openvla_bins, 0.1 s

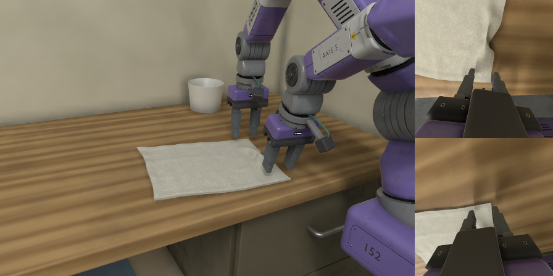R 98 -19 937, -4 90 43, 95 -9 29, 41. L 155 55 769, -12 75 65, 95 -10 29, 42. Camera 387, 3 -92 -40

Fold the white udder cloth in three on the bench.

128 131 129 128 128 128 111 127 130 129 128 128 128 113
